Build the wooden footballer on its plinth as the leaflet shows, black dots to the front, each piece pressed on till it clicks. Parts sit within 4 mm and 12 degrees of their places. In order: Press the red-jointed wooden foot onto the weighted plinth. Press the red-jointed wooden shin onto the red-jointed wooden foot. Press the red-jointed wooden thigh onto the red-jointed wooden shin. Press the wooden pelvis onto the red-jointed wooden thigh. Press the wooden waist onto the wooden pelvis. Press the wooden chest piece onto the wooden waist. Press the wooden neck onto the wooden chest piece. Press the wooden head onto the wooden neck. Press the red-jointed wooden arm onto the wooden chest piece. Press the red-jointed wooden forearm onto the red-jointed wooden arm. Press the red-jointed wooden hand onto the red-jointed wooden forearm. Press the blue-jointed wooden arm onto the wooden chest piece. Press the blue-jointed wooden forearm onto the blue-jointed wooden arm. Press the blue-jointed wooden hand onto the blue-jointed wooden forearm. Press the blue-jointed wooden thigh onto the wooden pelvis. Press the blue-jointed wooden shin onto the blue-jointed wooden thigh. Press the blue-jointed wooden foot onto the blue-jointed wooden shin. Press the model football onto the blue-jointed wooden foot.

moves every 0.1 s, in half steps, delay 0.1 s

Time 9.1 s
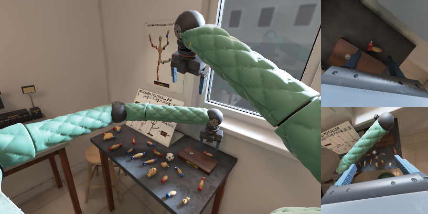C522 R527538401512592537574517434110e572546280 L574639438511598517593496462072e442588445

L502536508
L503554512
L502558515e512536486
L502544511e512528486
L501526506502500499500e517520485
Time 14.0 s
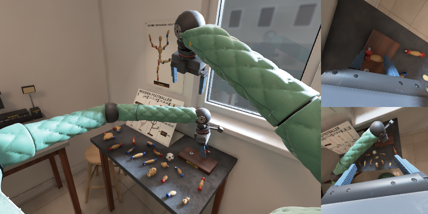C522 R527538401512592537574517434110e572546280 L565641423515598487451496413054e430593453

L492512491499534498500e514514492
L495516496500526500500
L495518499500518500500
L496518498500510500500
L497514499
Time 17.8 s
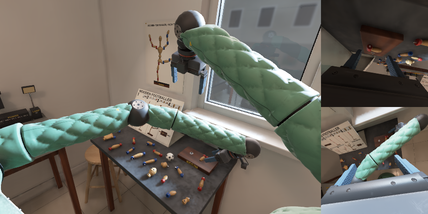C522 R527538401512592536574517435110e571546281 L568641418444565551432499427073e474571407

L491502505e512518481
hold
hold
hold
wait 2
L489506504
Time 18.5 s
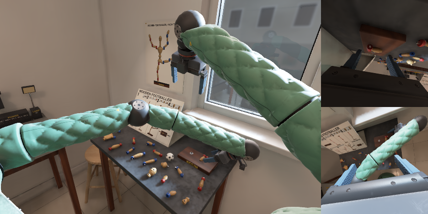C522 R527538401512592537574517434110e571546281 L567642418443563553432500427073e475570406

L481516511500502500500
L476524519
L476524522497502499500
L481518516
L487508510
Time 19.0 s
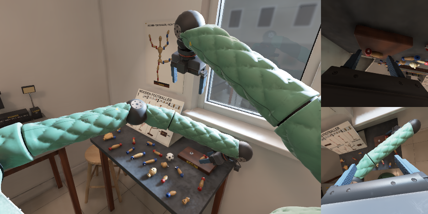C522 R527538401512592536574517434110e571546281 L563648422444564553431499428073e472572411

hold
L496498500
L497498499500500500460
L497498499500500500460
L497496499500500500460
L496496500502500499460
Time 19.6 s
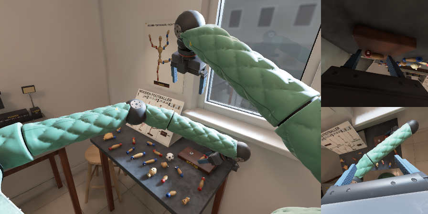C522 R527538401512592537574517435110e571546281 L562649423444564553431499428065e471572412

L496496500502500499490
L497496499500500500490
L497496499500500500490
hold
hold
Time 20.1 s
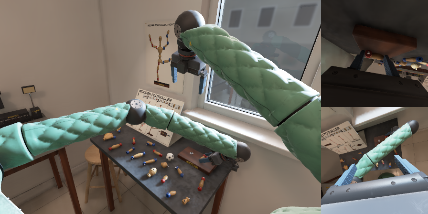C522 R527538401512592537574517435110e571546281 L562649423444563553431500428054e471572412

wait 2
L497492499
L497486499
L497478499496500498500
L496472500495500496500e503492493
L494470501491500489500e498480504
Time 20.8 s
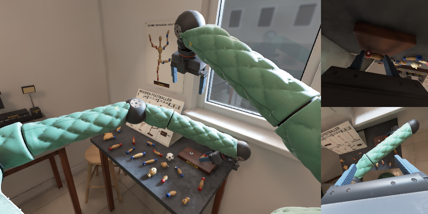C522 R527538401512592537574517435110e571546281 L562646423444564553431499428054e470571413

L491476501485500483500e487476517
L487486505479498480500e471484534
L484492508474498476500e460496550
L482498509472500473500e451510562
L480500510472500473500e445514563
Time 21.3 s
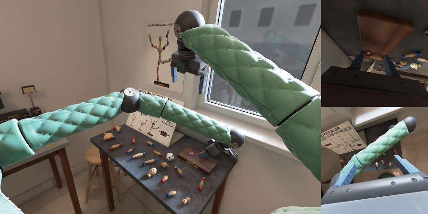C522 R526538401512592537574517435110e571546281 L560642424455579542431499428054e462562423

L480500510472498473500e444520562
L480500510472498473500e443526560
L480500510471500471500e436540564
L480498510471500471500e437552561
L480498510472500473500
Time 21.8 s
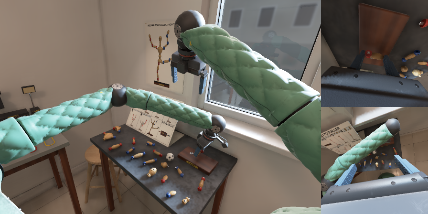C522 R527538401512592537574517435110e572546280 L556642426478596518431498428054e443564442

L482496509472500473500
L481496507472500473500
L481494507471500471500
L481494507471500471500e437554538
L482492509472500473500e438554533
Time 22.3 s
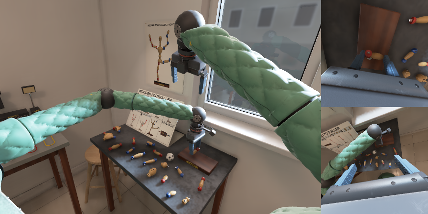C522 R527538401512592537574517435110e572546280 L552641428503600492430496429054e423575458

L482492509472500473500e436554529
L480494510471500471500
L482494509474498472500
L484496508475498473500
L488500503477500477500
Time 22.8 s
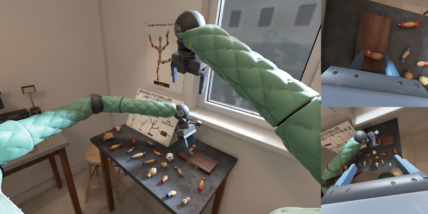C522 R527538401512592537574517435110e572546280 L547639431528590467429496429054e403587467

L492506502479500480500
L499512498485500486500
L502514496492500491500
L504510495
L500508496
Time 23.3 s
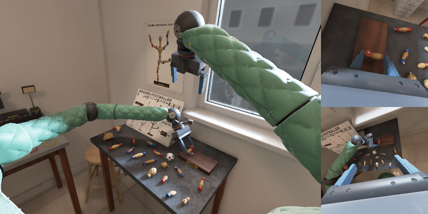C522 R526538402512592536574517434110e572546280 L546641431542578453429496430054e395600468

hold
L499498498
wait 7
L499496498
hold
hold
hold
L500500500
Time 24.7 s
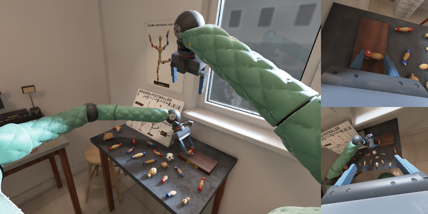C522 R526538401512592536574517434110e572546280 L546643431542578453429496430054e395601468

L501504502499500498500e511506496
L500506500e509512495
L497504499e509514495
L497504499e509516495
L497504499e511512496
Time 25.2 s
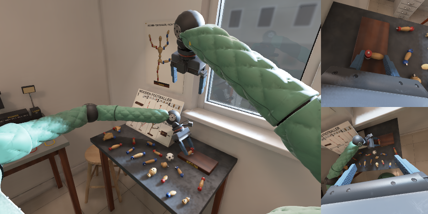C522 R526538401512592536574517434110e572546280 L547644431543577452429496430054e395602468

Le511510496
L499498498
hold
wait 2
L498500501
L498504501
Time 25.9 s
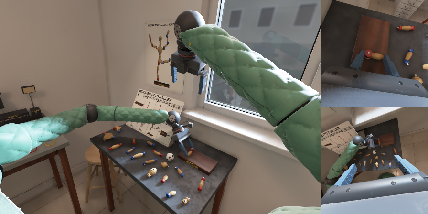C522 R526538401512592536574517434110e572546280 L547645431543577453429496430054e395602468

L499506498
L499506498
L499506498
L499506498
hold
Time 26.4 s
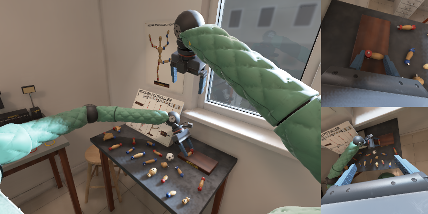C522 R526538401512592537574517435110e572546280 L547646431543577452429496430054e395603468

hold
L497506499
L498504501500498500514
L498502501500498500513
L497502499501500502500
L499500498
hold
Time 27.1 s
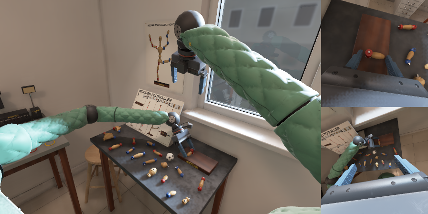C522 R527538402512592536574517434110e572546280 L547647432543577452429496430067e395603468

hold
hold
hold
R501502497498500501500 L496494500
R507508496497500502500 L493488504
R515522493493498504500 L489476509
